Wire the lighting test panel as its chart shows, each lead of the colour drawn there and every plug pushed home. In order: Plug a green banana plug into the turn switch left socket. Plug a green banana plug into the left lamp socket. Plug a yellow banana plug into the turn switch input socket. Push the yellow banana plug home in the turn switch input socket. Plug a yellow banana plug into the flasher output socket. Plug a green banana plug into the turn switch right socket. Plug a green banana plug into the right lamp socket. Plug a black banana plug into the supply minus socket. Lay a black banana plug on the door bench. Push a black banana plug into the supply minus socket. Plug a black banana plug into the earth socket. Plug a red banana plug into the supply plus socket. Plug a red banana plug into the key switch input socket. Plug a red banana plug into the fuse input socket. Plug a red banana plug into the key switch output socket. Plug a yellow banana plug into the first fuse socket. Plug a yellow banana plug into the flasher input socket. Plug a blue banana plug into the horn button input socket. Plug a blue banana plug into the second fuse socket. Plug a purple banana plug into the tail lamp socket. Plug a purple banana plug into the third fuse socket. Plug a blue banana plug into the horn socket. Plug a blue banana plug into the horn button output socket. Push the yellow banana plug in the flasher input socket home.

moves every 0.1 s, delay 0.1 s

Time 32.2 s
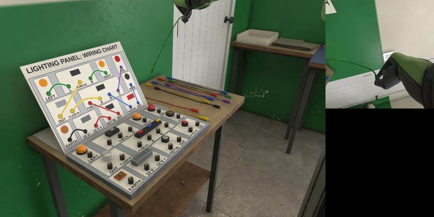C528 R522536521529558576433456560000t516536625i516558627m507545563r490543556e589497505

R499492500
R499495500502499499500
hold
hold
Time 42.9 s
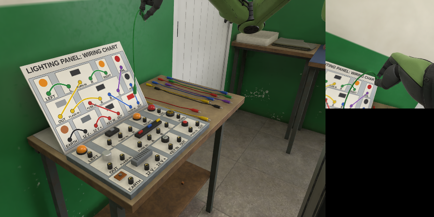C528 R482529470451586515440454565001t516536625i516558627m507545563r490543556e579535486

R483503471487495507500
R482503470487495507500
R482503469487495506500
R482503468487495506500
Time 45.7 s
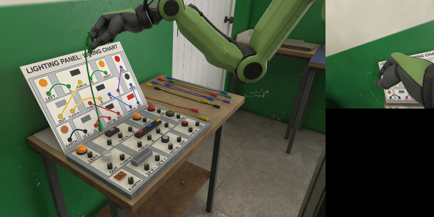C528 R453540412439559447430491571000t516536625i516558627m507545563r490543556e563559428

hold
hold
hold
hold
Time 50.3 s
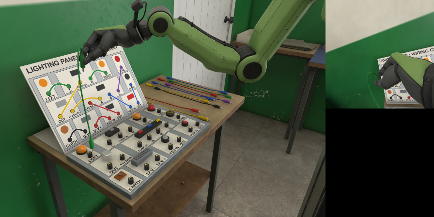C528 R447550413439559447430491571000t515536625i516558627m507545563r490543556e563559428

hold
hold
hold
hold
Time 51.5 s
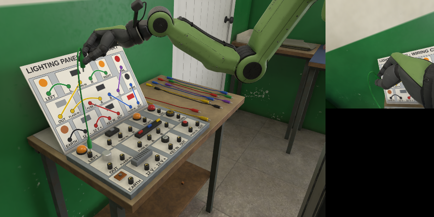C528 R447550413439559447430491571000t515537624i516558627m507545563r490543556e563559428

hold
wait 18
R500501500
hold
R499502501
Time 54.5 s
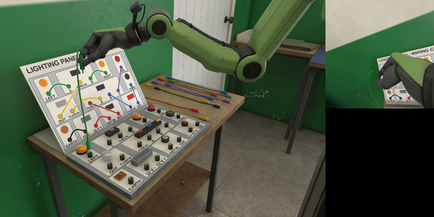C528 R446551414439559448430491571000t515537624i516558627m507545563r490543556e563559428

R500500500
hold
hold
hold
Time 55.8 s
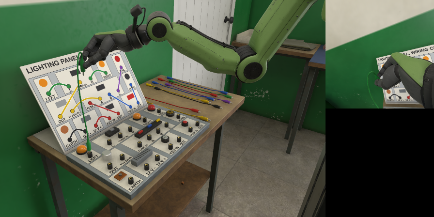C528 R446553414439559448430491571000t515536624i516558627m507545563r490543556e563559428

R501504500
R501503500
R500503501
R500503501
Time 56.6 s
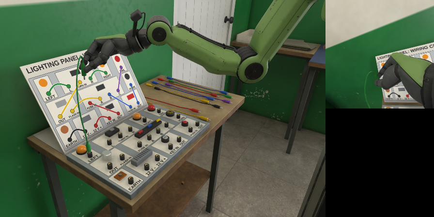C528 R446556415439560448430492571000t515536624i516558627m507545563r490543556e564560429

hold
R500498500
R500496500
R499496500
R499497499
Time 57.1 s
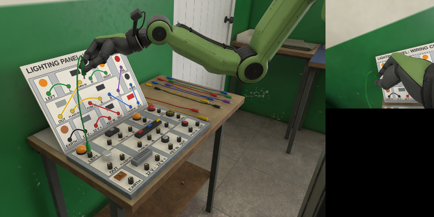C528 R446555415439560448430492571000t515536624i516558627m507545563r490543556e564560429

R500497499
R500497500
R500497500
R500497499
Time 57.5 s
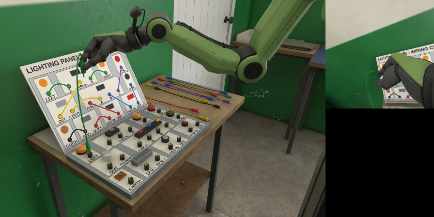C528 R446554414439560448430492571000t515536624i516558627m507545563r490543556e563559429

R500497499
R500497500
R500498500
hold
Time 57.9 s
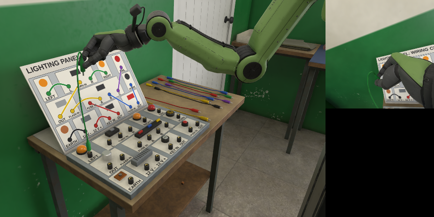C528 R446553414439560448430492571000t515536624i516558627m507545563r490543556e563559428

hold
hold
R499501500
R499502500
R500502500
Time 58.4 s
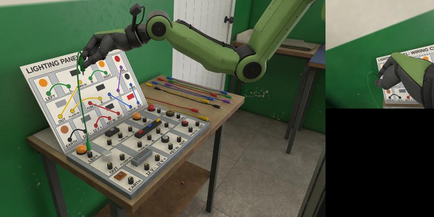C528 R446553414439560448431492571000t515536624i516558627m507545563r490543556e563559428

R500502500
R500503500
hold
R500501500
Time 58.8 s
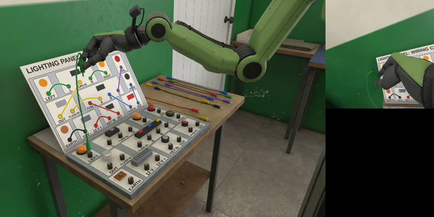C528 R446554414439560448430492571000t515536624i516558627m507545563r490543556e563559428

hold
hold
R501498499499501500500
R502495498497501499500
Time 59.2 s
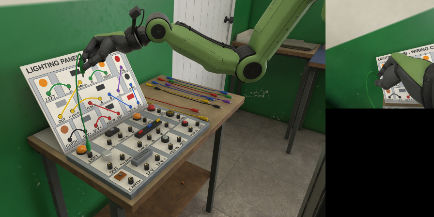C528 R446554414439560448430492571000t515536624i516558627m507545563r490543556e563559428

R503491497496502497500
R504489496496502496500
R504488496495502496500
R505489496495502496500
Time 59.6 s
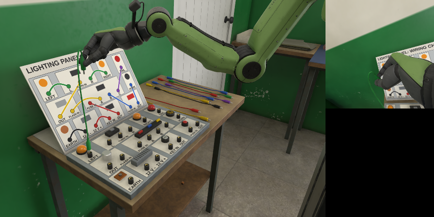C528 R447551413440559446432498573000t515536624i516558627m507545563r490543556e562559428

R504491496496502497500
R503494497497501497500
R502495499
R501495500499500501500
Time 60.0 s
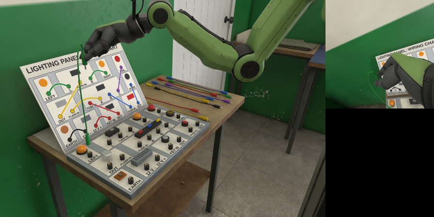C528 R448547412441559444434506575000t515536624i516558627m507545563r490543556e560558426

R502494500499500503500
R503492500499500504500
R505489501499500505500
R507488501499500507500
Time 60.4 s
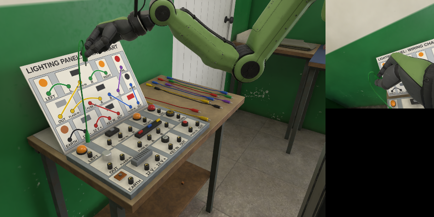C528 R449544412439556444434504575000t515536624i516558627m507545563r490543556e561558427

R511489502498500508500
R516490502498500510500
R524494504498500511500
R530497505498499511500
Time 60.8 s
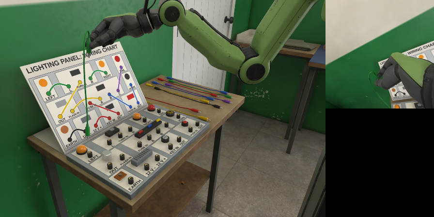C528 R454539413433547443434498575000t515536624i516558627m507545563r490543556e567561429

R534501505498499511500
R536503504498498510500
R537504503499497509500t503516495i503482494
R537503501500496507500t503514495i503484494
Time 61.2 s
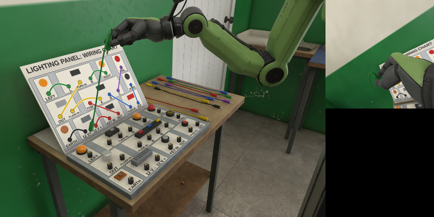C528 R468538415428535441434490575000t515536624i516558627m507545563r490543556e585565435

R536503499501496505500
R534502499502495504500t502515495i502484494
R531502500502495504500
R527501500501495503500
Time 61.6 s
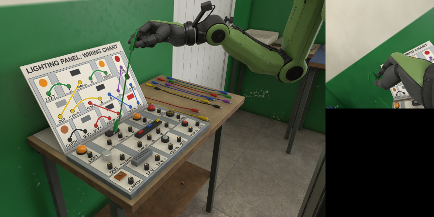C528 R483539415428530437431483570001t516536624i517557626m507545563r490543556e602564443

R523501500501496501500
R519501499501496501500
R515501499502497501500
R512501499501497500500
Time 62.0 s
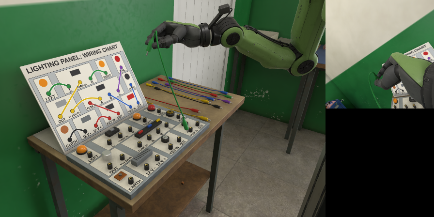C528 R494539414431529433427479566001t516536624i516557626m507545563r490543556e612561450

R508501499501498500500
R504501499
hold
hold
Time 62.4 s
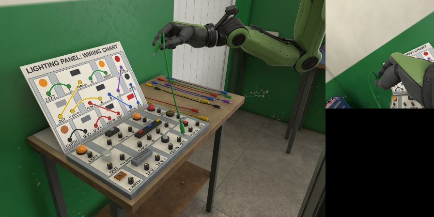C528 R497540414433530432426478563001t516536624i516557626m507545563r490543556e616559453

R500500500
hold
hold
hold
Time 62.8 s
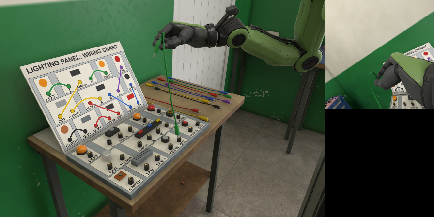C528 R497540414433530432426478563001t516536624i516557626m507545563r490543556e616559453

B500500497
B500500486
B500500468
B500500452
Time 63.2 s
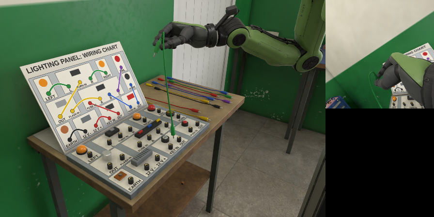C528 R498540416432530433426478564001t516536624i516557626m507545563r490543556e617559453

B500500440
B500500434
B500500432
B500500436
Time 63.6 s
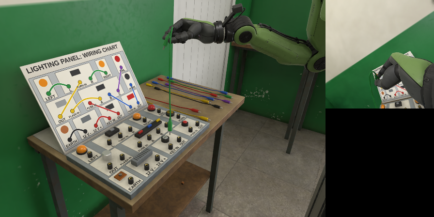C528 R505540435422530445438478575001t516536624i516557626m507545563r490543556e629559452

B500500445
B500500459
B500500476
hold
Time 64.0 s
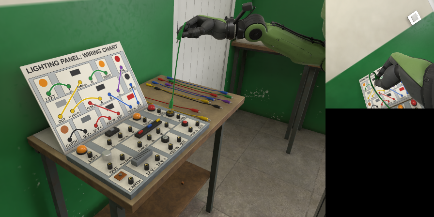C528 R516540453414530458451478585000t516536624i516557626m507545563r490543556e640559450

hold
hold
hold
hold
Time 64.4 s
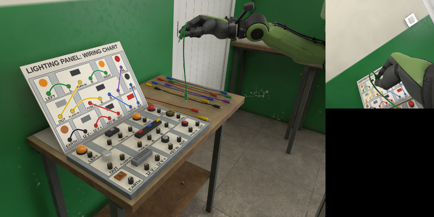C528 R517540454414530460453478585000t516536624i516557626m507545563r490543556e641559449

hold
hold
hold
hold
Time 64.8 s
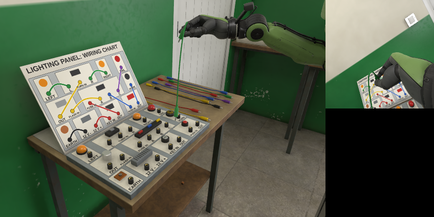C528 R517540454414530460453478585000t516536624i516557626m507545563r490543556e641559449

hold
hold
hold
hold
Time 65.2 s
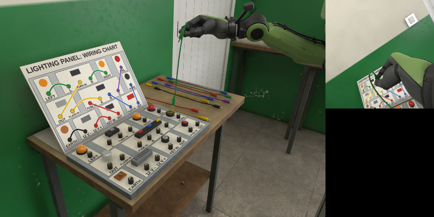C528 R517540454414530460453478585000t516536624i516557626m507545563r490543556e641559449

hold
hold
hold
hold
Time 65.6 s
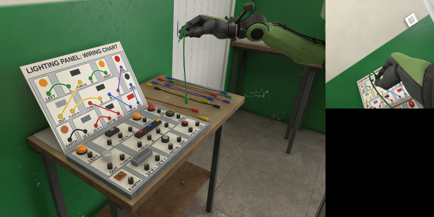C528 R517540454414530460453478585000t516536624i516557626m507545563r490543556e641559449

hold
hold
hold
hold
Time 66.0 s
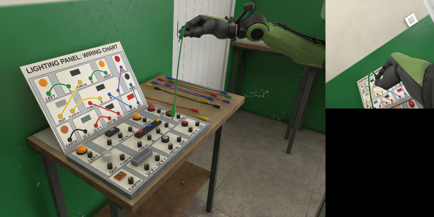C528 R517540454414530460453478585000t516536624i516557626m507545563r490543556e641559449

hold
hold
hold
hold
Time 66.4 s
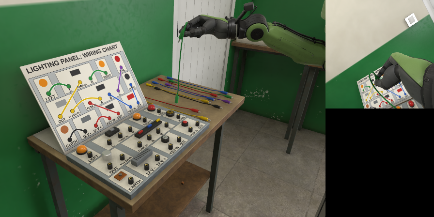C528 R517540454414530460453478585000t516536624i516557626m507545563r490543556e641559449

hold
hold
hold
hold
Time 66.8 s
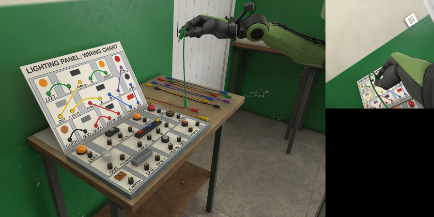C528 R517540454414530460453478585000t516536624i516557626m507545563r490543556e641559449

hold
hold
hold
hold
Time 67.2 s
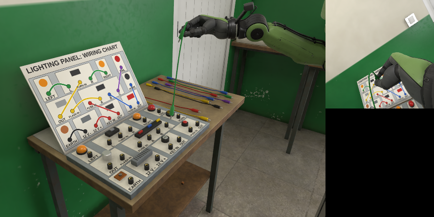C528 R517540454414530460453478585001t516536624i516557626m507545563r490543556e641559449

hold
hold
hold
hold
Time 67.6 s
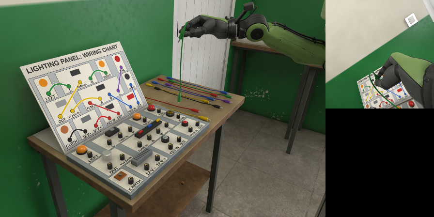C528 R517540454414530460453478585000t516536624i516557626m507545563r490543556e641559449

hold
hold
hold
hold
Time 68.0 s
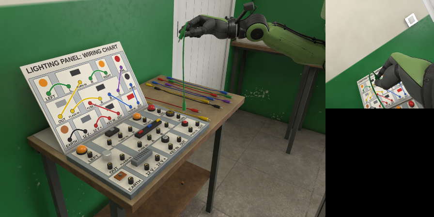C528 R517540454414530460453478585001t516536624i516557626m507545563r490543556e641559449

hold
hold
hold
hold
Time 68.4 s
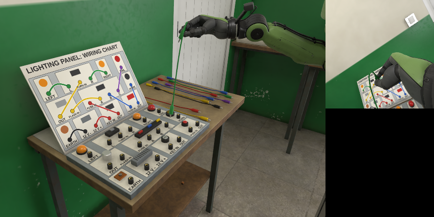C528 R517540454414530460453478585001t516536624i516557626m507545563r490543556e641559449

hold
hold
hold
hold
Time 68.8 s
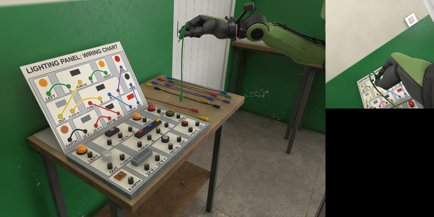C528 R517540454414530460453478585000t516536624i516557626m507545563r490543556e641559449

hold
hold
hold
hold
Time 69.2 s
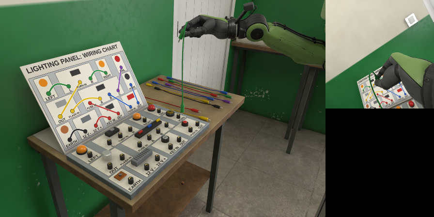C528 R517540454414530460453478585001t516536624i516557626m507545563r490543556e641559449

hold
hold
hold
hold
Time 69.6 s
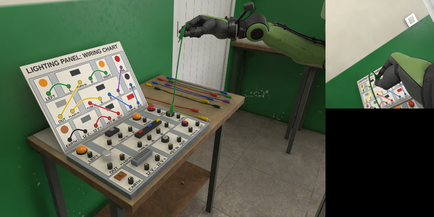C528 R517540454414530460453478585001t516536624i516557626m507545563r490543556e641559449

hold
hold
hold
hold
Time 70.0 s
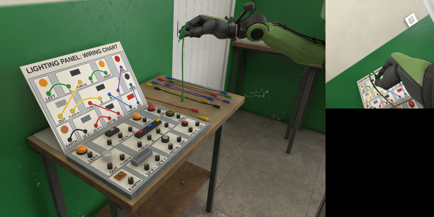C528 R517540454414530460453478585001t516536624i516557626m507545563r490543556e641559449

hold
hold
hold
hold
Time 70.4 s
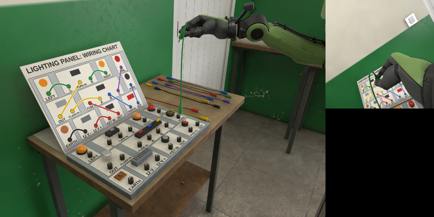C528 R517540454414530460453478585001t516536624i516557626m507545563r490543556e641559449

hold
hold
hold
hold
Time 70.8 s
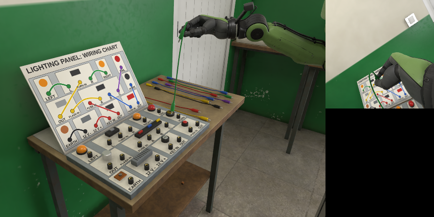C528 R517540454414530460453478585001t516536624i516557626m507545563r490543556e641559449

hold
hold
hold
hold
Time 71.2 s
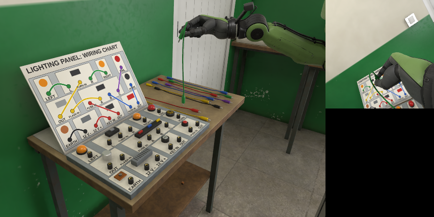C528 R517540454414530460453478585001t516536624i516557626m507545563r490543556e641559449

hold
hold
hold
hold
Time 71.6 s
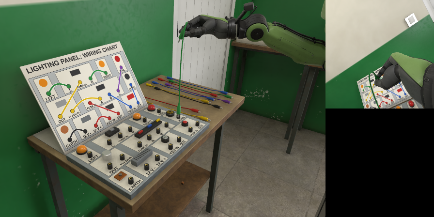C528 R517540454414530460453478585001t516536624i516557626m507545563r490543556e641559449

hold
hold
hold
hold
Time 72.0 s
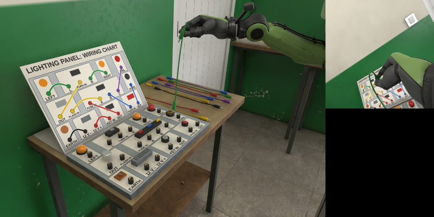C528 R517540454414530460453478585001t516536624i516557626m507545563r490543556e641559449

hold
hold
hold
hold
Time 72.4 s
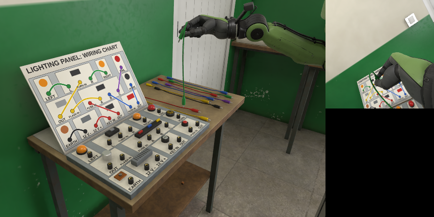C528 R517540454414530460453478585001t516536624i516557626m507545563r490543556e641559449

hold
hold
hold
hold
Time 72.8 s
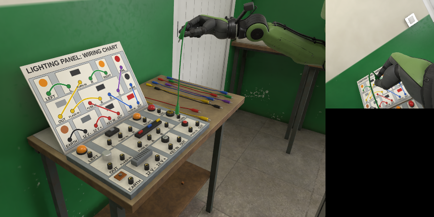C528 R517540454414530460453478585001t516536624i516557626m507545563r490543556e641559449

hold
hold
hold
hold
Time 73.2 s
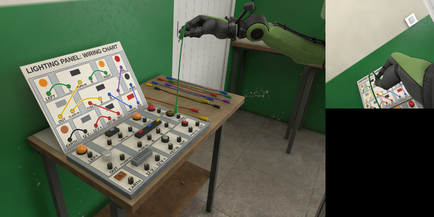C528 R517540454414530460453478585001t516536624i516557626m507545563r490543556e641559449

hold
hold
hold
hold
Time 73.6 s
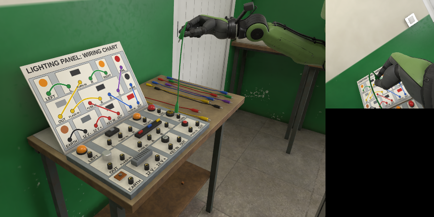C528 R517540454414530460453478585001t516536624i516557626m507545563r490543556e641559449

hold
hold
hold
hold
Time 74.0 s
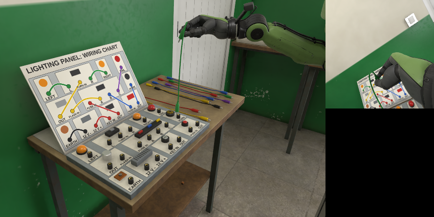C528 R517540454414530460453478585001t516536624i516557626m507545563r490543556e641559449

hold
hold
hold
hold
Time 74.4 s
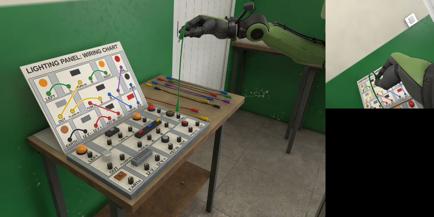C528 R517540454414530460453478585001t516536624i516557626m507545563r490543556e641559449

hold
hold
hold
hold
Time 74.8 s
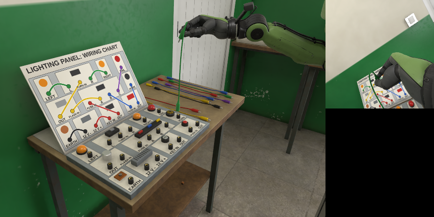C528 R517540454414530460453478585001t516536624i516557626m507545563r490543556e641559449

hold
hold
hold
hold
